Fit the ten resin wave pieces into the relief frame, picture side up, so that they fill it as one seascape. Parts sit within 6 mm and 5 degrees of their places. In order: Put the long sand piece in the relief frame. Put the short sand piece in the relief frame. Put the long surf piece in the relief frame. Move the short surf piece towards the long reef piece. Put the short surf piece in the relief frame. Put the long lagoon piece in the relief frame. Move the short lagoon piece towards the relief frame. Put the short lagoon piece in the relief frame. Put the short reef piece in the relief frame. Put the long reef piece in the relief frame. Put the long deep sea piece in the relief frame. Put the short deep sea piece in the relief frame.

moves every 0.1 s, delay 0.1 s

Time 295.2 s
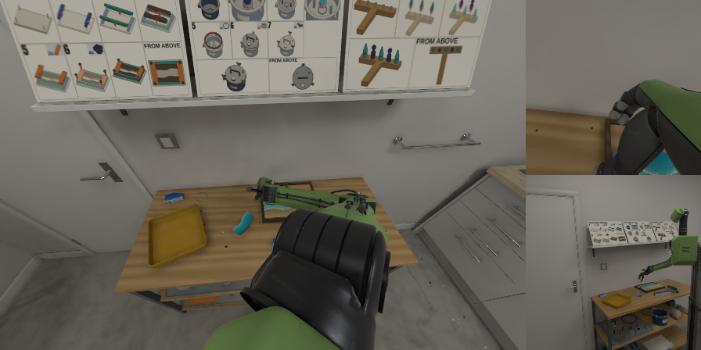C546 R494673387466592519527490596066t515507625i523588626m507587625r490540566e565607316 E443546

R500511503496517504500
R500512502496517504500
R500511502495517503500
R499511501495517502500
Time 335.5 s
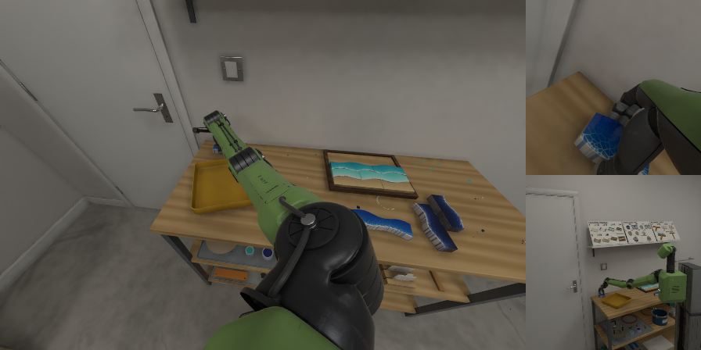C546 R448634429499600500492500600055t515511625i523582626m507581625r490540566e489586341 E443546

Rt501509499i500496499m500496499r500500499
Rt502524495i499490498m499489497r500500497
Rt503538489i498483496m499482494
Rt503538489i498482496m499481494r500500497
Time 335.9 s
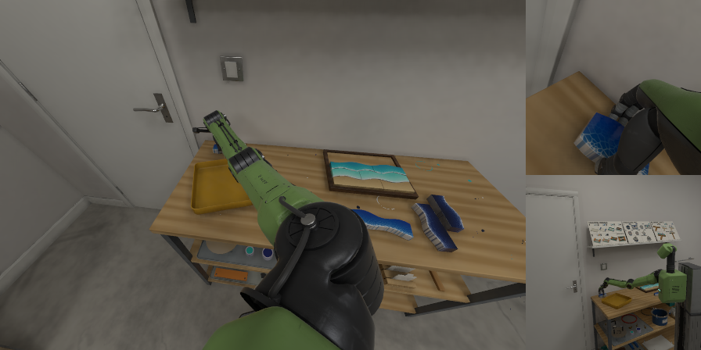C546 R448634429499600500492500600050t515514625i524579625m506579625r490541565e489586341 E443546

Rt503540487i498478495m500478493r500500497
Rt503539488
Rr500500497
hold
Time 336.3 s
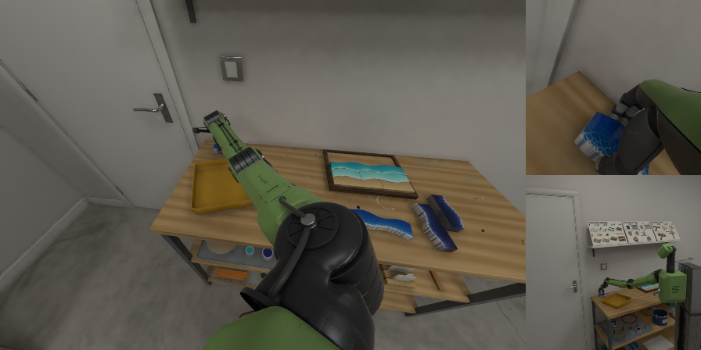C546 R447634429499600500492500600048t516515624i523578625m506578625r490541561e489586341 E443546

Rt502538488i499479496m499479494r500501497
hold
Rt502537489i498481496m499480494r500501498
Rt503536490r500501498
